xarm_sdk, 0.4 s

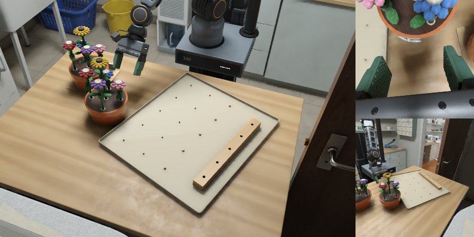R 498 -169 128, 62 -8 -78, -12 -99 0, 76. Base. Camera 1383 331 898, -66 -23 -71, -34 94 2
arm.set_servo_cartesian([498.1, -169.1, 127.8, -179.9, -38.5, -7.1])
arm.set_gripper_position(683)
base.move(0.0, 0.0, 0.0)

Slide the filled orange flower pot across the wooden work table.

arm.set_servo_cartesian([514.8, -181.4, 72.0, -180.2, -36.2, -8.4])
base.move(-0.1, 0.0, 0.0)
